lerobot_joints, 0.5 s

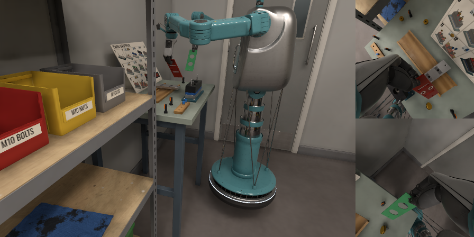R joints 91 42 -75 108 87 -109 157, 451 -179 1065, 2 50 -87, -3 -87 -50, 0, tips 15 43 123, 24 48 125, 6 49 125. L joints 83 45 -71 98 84 -95 145, 504 181 1035, 6 -68 -73, 1 -73 68, 0, tips 13 -42 123, 20 -52 125, 5 -52 125. Torso joints 342. Base. Camera 81 1425 1210, 26 -89 -37, -96 -29 3
{"right_j1.pos": 90.7, "right_j2.pos": 42.0, "right_j3.pos": -75.0, "right_j4.pos": 108.3, "right_j5.pos": 87.2, "right_j6.pos": -108.7, "right_j7.pos": 156.8, "right_grip.pos": 0, "right_thumb_x.pos": 15.3, "right_thumb_y.pos": 43.0, "right_thumb_z.pos": 122.5, "right_index_x.pos": 23.7, "right_index_y.pos": 47.6, "right_index_z.pos": 124.7, "right_middle_x.pos": 6.5, "right_middle_y.pos": 49.0, "right_middle_z.pos": 124.8, "left_j1.pos": 82.9, "left_j2.pos": 44.7, "left_j3.pos": -70.9, "left_j4.pos": 98.4, "left_j5.pos": 84.3, "left_j6.pos": -94.8, "left_j7.pos": 144.7, "left_grip.pos": 0, "left_thumb_x.pos": 13.0, "left_thumb_y.pos": -41.5, "left_thumb_z.pos": 122.7, "left_index_x.pos": 19.6, "left_index_y.pos": -51.8, "left_index_z.pos": 124.8, "left_middle_x.pos": 5.2, "left_middle_y.pos": -51.9, "left_middle_z.pos": 124.9, "t1.pos": 341.9, "forward.pos": 0.0, "left.pos": 0.0, "turn_left.pos": 0.0}

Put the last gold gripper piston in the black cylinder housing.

{"right_j1.pos": 95.3, "right_j2.pos": 41.0, "right_j3.pos": -78.6, "right_j4.pos": 101.3, "right_j5.pos": 89.0, "right_j6.pos": -106.0, "right_j7.pos": 151.4, "right_grip.pos": 0, "right_thumb_x.pos": 19.2, "right_thumb_y.pos": 65.1, "right_thumb_z.pos": 112.4, "right_index_x.pos": 17.9, "right_index_y.pos": 31.4, "right_index_z.pos": 116.1, "right_middle_x.pos": 3.6, "right_middle_y.pos": 30.3, "right_middle_z.pos": 110.9, "left_j1.pos": 76.8, "left_j2.pos": 50.5, "left_j3.pos": -66.9, "left_j4.pos": 92.5, "left_j5.pos": 88.8, "left_j6.pos": -85.8, "left_j7.pos": 135.6, "left_grip.pos": 0, "left_thumb_x.pos": 15.6, "left_thumb_y.pos": -67.4, "left_thumb_z.pos": 109.7, "left_index_x.pos": 19.6, "left_index_y.pos": -35.2, "left_index_z.pos": 116.8, "left_middle_x.pos": 5.0, "left_middle_y.pos": -34.6, "left_middle_z.pos": 113.6, "t1.pos": 342.2, "forward.pos": 0.1, "left.pos": 0.0, "turn_left.pos": 0.0}
